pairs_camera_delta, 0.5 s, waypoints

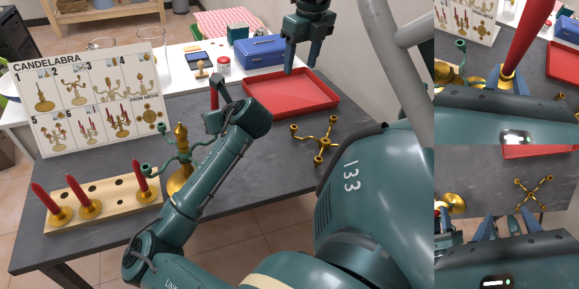R 206 -198 663, 3 70 71, 91 -31 27, 60. L -4 -71 679, -32 -12 94, 91 -31 27, 27. Base. Camera 635, -3 -70 -71

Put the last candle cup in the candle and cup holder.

R: position x=+0 y=+0 z=+0 rotation rx=-0.1 ry=-0.4 rz=-0.3 | L: position x=+0 y=-7 z=-8 rotation rx=+0.3 ry=+0.4 rz=+0.6 grip=-27 | base forward=+0 left=+0 turn_left=+0.0
